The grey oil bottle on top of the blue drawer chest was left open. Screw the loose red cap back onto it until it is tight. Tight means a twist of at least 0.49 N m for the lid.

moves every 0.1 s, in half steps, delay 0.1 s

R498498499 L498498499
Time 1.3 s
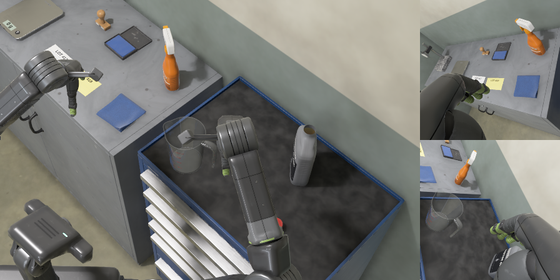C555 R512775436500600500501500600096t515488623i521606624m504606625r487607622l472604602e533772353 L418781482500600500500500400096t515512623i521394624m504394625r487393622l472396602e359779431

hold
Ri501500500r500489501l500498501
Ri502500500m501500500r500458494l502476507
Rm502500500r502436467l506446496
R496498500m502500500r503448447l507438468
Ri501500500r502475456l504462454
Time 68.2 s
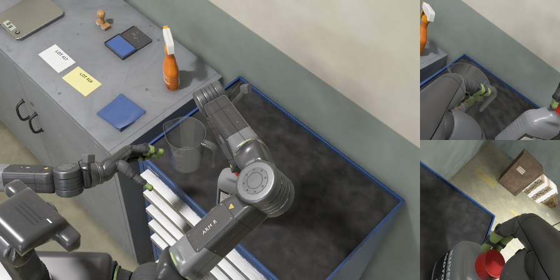C555 R524813450502600498569497427028t502525622i524566625m506571625r490542556l478542551e530753398 L466819451593534484483500402096t515509624i521398625m504397625r487397621l472398603e339815436

R503480504500492500500e496494498
R506484505500490500500t512537486e499496497
R510490507500486500500e501500498
R512492508500484500500e502500496
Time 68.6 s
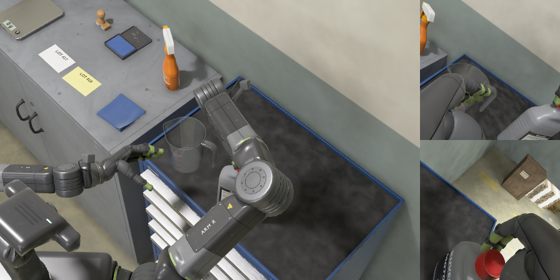C555 R526812452502600498573498432029t503525622i524566625m506571625r490542556l478542551e530753397 L466819451593534484483500402096t515509624i521398625m504397625r487397621l472398603e339815436

R513492509500482500500e505502496
R515490510501480498500e505502496
R517492511501478498500e505502494
R518492514500476500500e505504494
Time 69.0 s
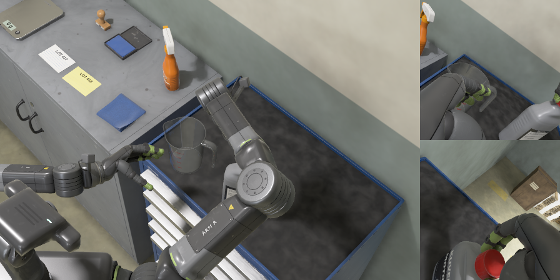C555 R529812454502600499581497442029t503525622i524566625m506571625r490542556l478542551e530753396 L466819451593534484483500402096t515509624i521398625m504397625r487397621l472398603e339815436

R519492515500474500500e509506491
R521490516502472501500e516514490
R523490516502470501500e521520490
R525492517500468500500e521522490
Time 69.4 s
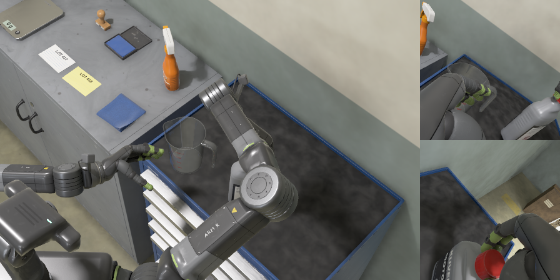C555 R534812458502600499591498458029t503525622i524566625m506571625r490542556l478542551e533756394 L466819451593534484483500402096t515509624i521398625m504397625r487397621l472398603e339815436

R526492520501468498500e521524490
R526492520501466498500e522526489
R526490520501466498500
R527490521500464500500e520526488
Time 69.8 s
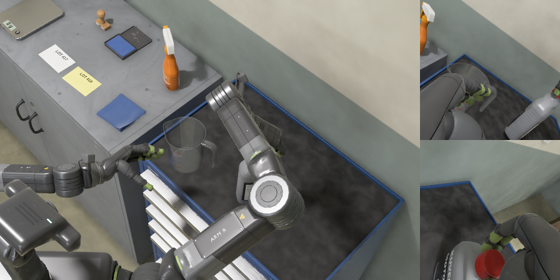C555 R539812462502600500598498478029t503525622i524566625m506571625r490542556l478542551e537760393 L466819451593534484483500401096t515509624i521398625m504397625r487397621l472398603e339815436

R528490524500464500500e522532489
R529490522500464500500e523536487
R528492519503464499500e522532484
R528492519503464499500e523534482
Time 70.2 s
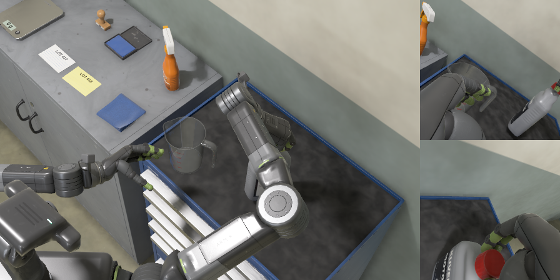C555 R546812467502600500600498502029t503525622i524566625m506571625r490542556l478542551e541766390 L466819451593534484483500401096t515509624i521398625m504397625r487397621l472398603e339815436

R528490519503462499500e522536484
R530492520500464500500t513537486i497480493
R529492522500464500500 L496498498
R529492522500464500500e513526489
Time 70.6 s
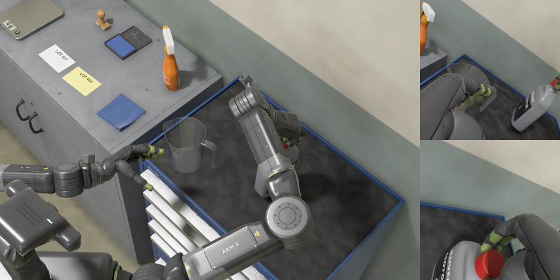C555 R552812472502600501596498526029t504525623i525566625m507571625r490542556l478542551e545772387 L466819451593534484483500402096t515509624i521398625m504397625r487397621l472398603e339815436

R527492521501464498500e512526490
R528492519503466499500e510520489
R526490520503466499500e506510488
R524490519502466501500
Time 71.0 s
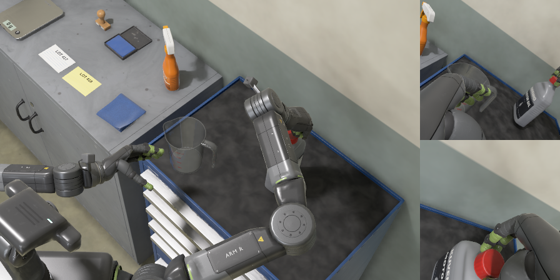C555 R558812476502600501588498548029t505525623i525566625m507571625r490542556l478542551e547776385 L466819451593534484483500401096t515509624i521398625m504397625r487397621l472398603e339815436

R522490518500468500500
R523490516500470500500
R523492516501472498500t509537485
R521494516503472499500
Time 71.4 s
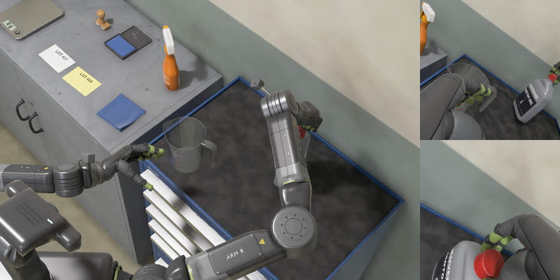C555 R563812480501600501576498565029t505525623i525566625m507571625r490542556l478542551e547777385 L466819451593534484483500402096t515509624i521398625m504397625r487397621l472398603e339815436

R518496514503474499500
R516496513500476500500
R514498512500478500500
R514500512500480500500
